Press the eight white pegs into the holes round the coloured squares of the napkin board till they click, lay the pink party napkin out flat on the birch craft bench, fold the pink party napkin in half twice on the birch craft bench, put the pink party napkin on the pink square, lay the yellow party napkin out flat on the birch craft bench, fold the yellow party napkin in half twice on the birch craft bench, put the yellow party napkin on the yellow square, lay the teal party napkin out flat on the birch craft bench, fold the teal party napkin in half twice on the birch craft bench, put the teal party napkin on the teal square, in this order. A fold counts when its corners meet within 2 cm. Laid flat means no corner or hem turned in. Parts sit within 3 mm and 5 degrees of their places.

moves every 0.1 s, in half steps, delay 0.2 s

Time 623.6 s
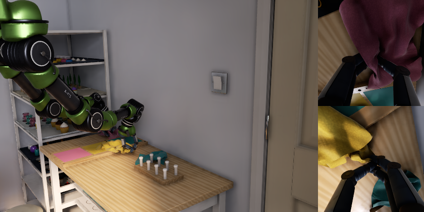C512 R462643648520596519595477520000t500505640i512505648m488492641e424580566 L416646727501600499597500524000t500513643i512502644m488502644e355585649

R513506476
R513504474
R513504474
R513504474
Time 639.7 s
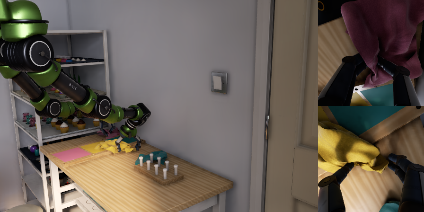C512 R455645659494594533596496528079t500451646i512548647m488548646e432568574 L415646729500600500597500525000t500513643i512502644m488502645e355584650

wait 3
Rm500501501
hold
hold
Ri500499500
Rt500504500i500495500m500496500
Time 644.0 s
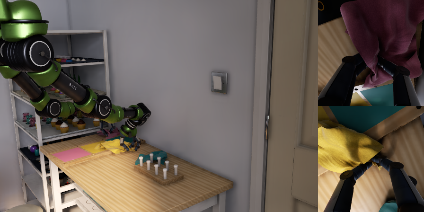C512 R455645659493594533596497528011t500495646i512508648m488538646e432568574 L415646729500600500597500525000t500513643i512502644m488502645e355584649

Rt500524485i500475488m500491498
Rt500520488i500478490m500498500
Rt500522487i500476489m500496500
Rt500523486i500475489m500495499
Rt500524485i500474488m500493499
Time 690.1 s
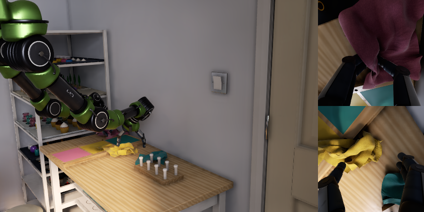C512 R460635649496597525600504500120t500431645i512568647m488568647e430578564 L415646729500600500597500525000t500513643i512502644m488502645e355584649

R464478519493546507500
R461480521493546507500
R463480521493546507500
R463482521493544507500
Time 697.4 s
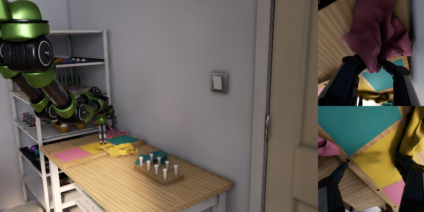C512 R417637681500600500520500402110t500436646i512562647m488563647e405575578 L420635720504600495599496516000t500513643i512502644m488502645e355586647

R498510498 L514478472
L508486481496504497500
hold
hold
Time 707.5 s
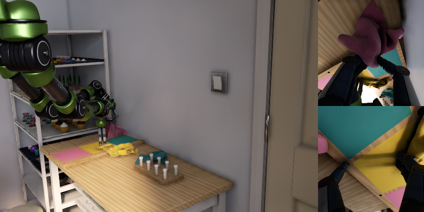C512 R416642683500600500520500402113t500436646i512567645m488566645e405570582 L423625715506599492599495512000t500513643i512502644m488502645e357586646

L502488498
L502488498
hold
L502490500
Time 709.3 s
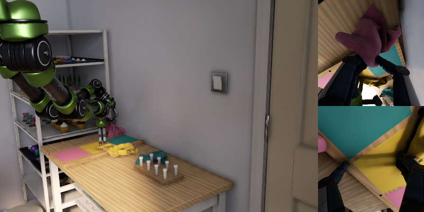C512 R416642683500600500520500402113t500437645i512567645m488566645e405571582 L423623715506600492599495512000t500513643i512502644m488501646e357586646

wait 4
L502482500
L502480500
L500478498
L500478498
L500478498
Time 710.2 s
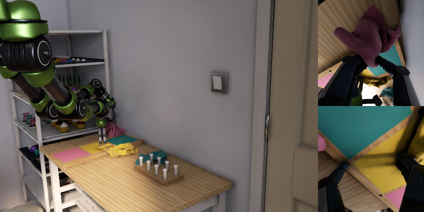C512 R416642683500600500520500402113t500437645i512567645m488566645e405571582 L423623715506600492599495512000t500513643i512502644m488501646e357586646

L500480500i500520488
L502482500
hold
Lt500473484
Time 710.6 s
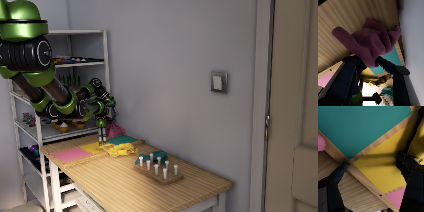C512 R416642683500600500520500402113t500437645i512567645m488566645e405571582 L423621715506599492599495512000t500513643i512503644m488501646e357586646

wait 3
L500484500
L500482500
L500480500
L500480500
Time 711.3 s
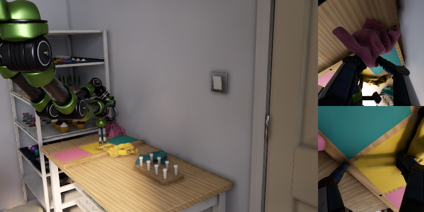C512 R416642683500600500520500402113t500437645i512567645m488566645e405571582 L423621715506599492599495512000t500513643i512503644m488501646e357585646

L500482500
L500484500i500520488
hold
hold
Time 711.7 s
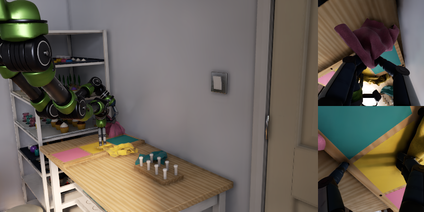C512 R416642683500600500520500402113t500437645i512567645m488566645e405570582 L423620714506599492599495512000t500513643i512503644m488502646e357585647

hold
hold
hold
hold
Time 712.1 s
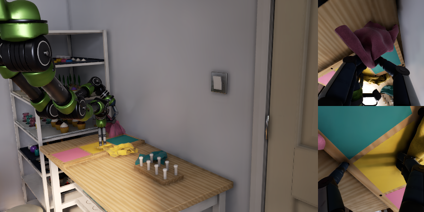C512 R416642683500600500520500402113t500437645i512567645m488566645e405570582 L423620714506599491599495512000t500513643i512503644m488502646e357585647

L500488500
hold
L500486500
L500484500
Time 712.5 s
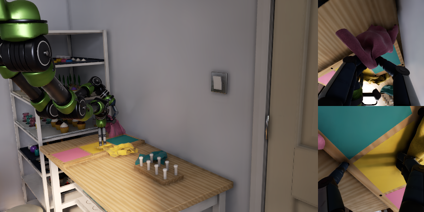C512 R416642683500600500520500402113t500437645i512567645m488566645e405570582 L423619715506599491599495512000t500513643i512503644m488503645e357585647

L502482500
hold
hold
L500484500
hold
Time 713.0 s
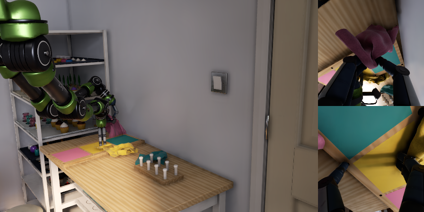C512 R416642683500600500520500402113t500437645i512567645m488566645e405571582 L423619715506599491599495512000t500513643i512504644m488503645e357585647

hold
hold
hold
hold
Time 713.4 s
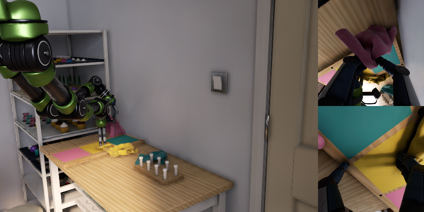C512 R416642683500600500520500402113t500436645i512567645m488566645e405571582 L423619715506599491599495512000t500513643i512504644m488503645e357585647

L500484500
L500482500
hold
L500480502
L500478500
hold
hold
Lt500472483m500521486
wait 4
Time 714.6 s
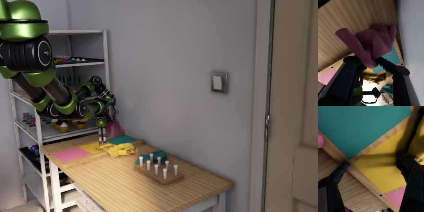C512 R416642683500600500520500402113t500437645i512567645m488567645e405571582 L424618715506599491599495512000t500514643i512504644m488503645e357585647

hold
L500478500
hold
L500476502
L500474502
hold
Lt500471483
hold
L500476500i500520487
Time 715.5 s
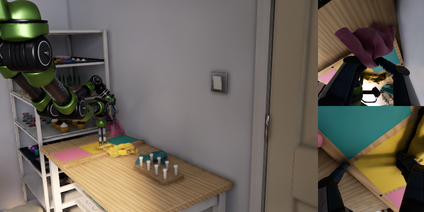C512 R416642683500600500520500402113t500437645i512567645m488567645e405571582 L423618715505599491599496512000t500514644i512504644m488503645e358585647

hold
hold
hold
hold
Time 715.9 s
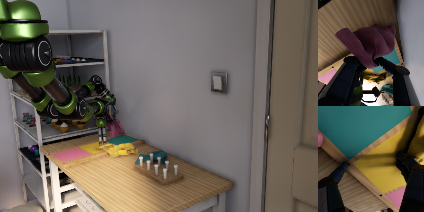C512 R416642683500600500520500402113t500437645i512567645m488567645e405571582 L424618715505599491599496512000t500514644i512504644m488503645e358585647

Lm500521486
hold
L500476502
L500474502
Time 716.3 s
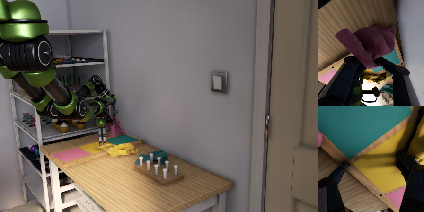C512 R416642683500600500520500402113t500437645i512567645m488567645e405571582 L424618715505599491599496512000t500514644i512504644m488503645e358585647

L500472502
hold
L500470500
L500470500
Lt500470482
hold
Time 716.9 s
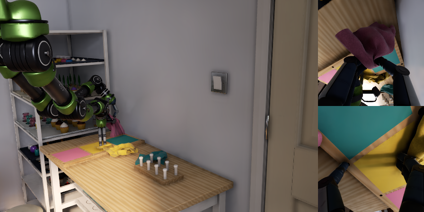C512 R416642683500600500520500402113t500437645i512568645m488567645e405571582 L424617715505599491599496512000t500514644i512504644m488503645e358585647

hold
L500478502
Lm500522485
hold
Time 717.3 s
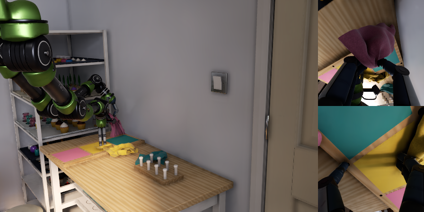C512 R416642683500600500520500402113t500437645i512567645m488567645e405571582 L423616715506599491599496512000t500514644i512504644m488503645e358584647

hold
hold
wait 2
L502480502
L502478502
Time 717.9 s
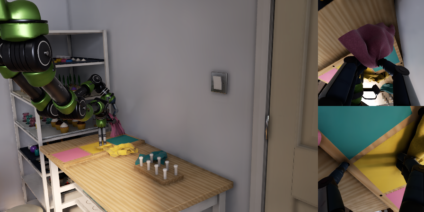C512 R416642683500600500520500402114t500436645i512567645m488567645e405571582 L423616715506599491599495512000t500514644i512504644m488503645e358584648

hold
L500476500
hold
hold
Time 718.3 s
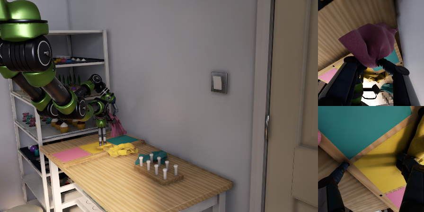C512 R416642683500600500520500402114t500436645i512567645m488567645e405571582 L423616715506599491599495512000t500514644i512504644m488503645e358584648

hold
L502478502
hold
hold
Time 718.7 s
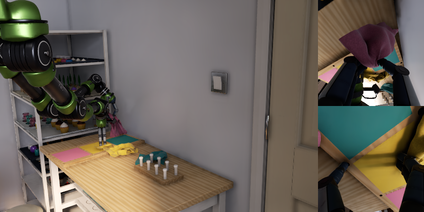C512 R416642683500600500520500402114t500436645i512567645m488567645e405571582 L423616714506599491599496512000t500514644i512504644m488503645e358584648

L500476502
hold
L500474502
L502474502
L502472502
L502472502
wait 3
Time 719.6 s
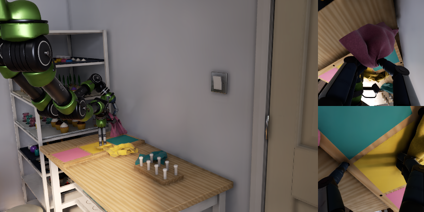C512 R416642683500600500520500402114t500437645i512567645m488567645e405571582 L424615715505599491599496512000t500514644i512504644m488503645e358584648

hold
hold
L500472502
hold
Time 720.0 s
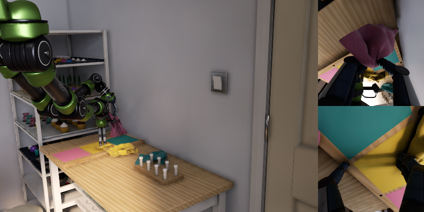C512 R416642683500600500520500402114t500437645i512567645m488567645e405571582 L424615715505599491599496512000t500514644i512504645m488503645e358584648

L500470502
L500468502i500520486
hold
L502468502
hold
L500468502
hold
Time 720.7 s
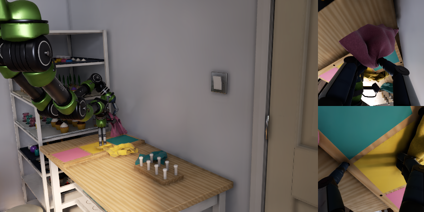C512 R416642683500600500520500402114t500437645i512568645m488567645e405571582 L424615714505599491599496512000t500514644i512504645m488503645e358584648

hold
hold
hold
hold
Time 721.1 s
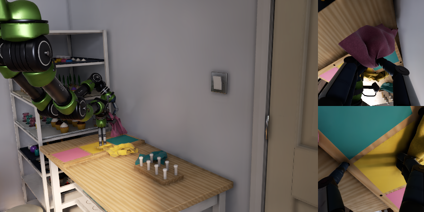C512 R416642683500600500520500402114t500437645i512568645m488567645e405571582 L424614715505599491599496512000t500514644i512504645m488504645e358584648

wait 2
L500470502
hold
L500468502
L502468502
L502466502
hold
L500466502
hold
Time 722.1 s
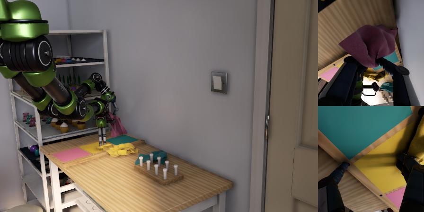C512 R416642683500600500520500402114t500437645i512568645m488567645e405571582 L424614715505599491599496512000t500514644i512504645m488504645e358584648

hold
hold
hold
hold
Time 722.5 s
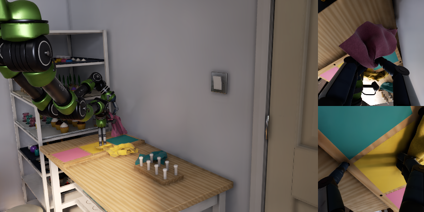C512 R416642683500600500520500402114t500437645i512568645m488567645e405571582 L424613715505599491599496512000t500514644i512504645m488504645e358584648

hold
hold
hold
hold
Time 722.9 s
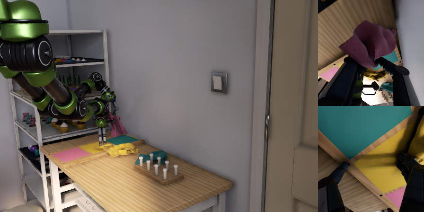C512 R416642683500600500520500402114t500437645i512568645m488567645e405571582 L424613715505599491599496512000t500514644i512504645m488504645e358584648

L500470500
L498468500
hold
L498466502
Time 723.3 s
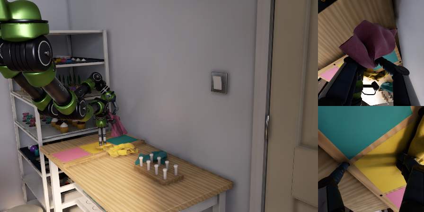C512 R416642683500600500520500402114t500437645i512568645m488567645e405571582 L424613715505599491599496512000t500514644i512504645m488504645e358584648

hold
hold
hold
hold
